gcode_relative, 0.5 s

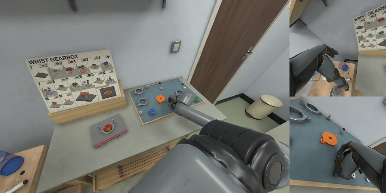R 371 -518 10, 3 -3 -100, 83 -55 4, 7, tips 17 29 108, 25 63 109, 6 43 75, -13 40 66. L 480 218 432, 0 0 -100, -92 -40 0, 96, tips 17 13 122, 29 -106 123, 6 -107 125, -18 -107 121. Base. Head -38 45. Camera 114 -51 601, 55 -44 -71, -62 -78 0

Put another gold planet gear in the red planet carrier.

T1 G91 G1 X0.0 Y0.0 Z0.0 A0.0 B0.0 C0.0 S0.0
T1 M100 (thumb) 0.8 6.1 -2.8
T1 M100 (index) -0.5 -5.8 -3.6
T1 M100 (middle) 0.0 0.0 -3.1
T1 M100 (ring) 0.1 0.0 -3.1
